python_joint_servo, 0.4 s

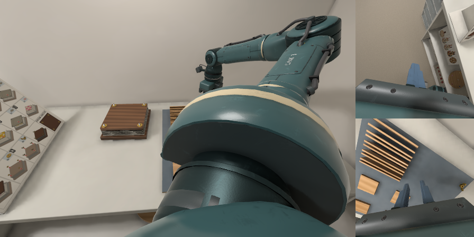R joints 52 114 -79 86 107 -67 -13, 198 -676 109, 0 0 -100, -29 -96 0, 28. L joints 95 67 -88 128 -103 84 62, 428 251 202, 37 -1 -93, -1 -100 1, 0. Torso joints 362. Base. Head -64 40. Camera 66 -76 519, 33 -69 -64, -90 -43 0
right.servo_j([0.915, 1.996, -1.386, 1.508, 1.874, -1.175, -0.231])
right.gripper.move(0.028)
left.servo_j([1.664, 1.164, -1.531, 2.232, -1.798, 1.457, 1.075])
left.gripper.move(0.000)
torso.move(0.362)
base.move(0.000, 0.000, 0.000)
head.move(-1.122, 0.699)

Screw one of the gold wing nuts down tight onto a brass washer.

right.servo_j([0.942, 2.003, -1.510, 1.267, 1.998, -1.171, -0.275])
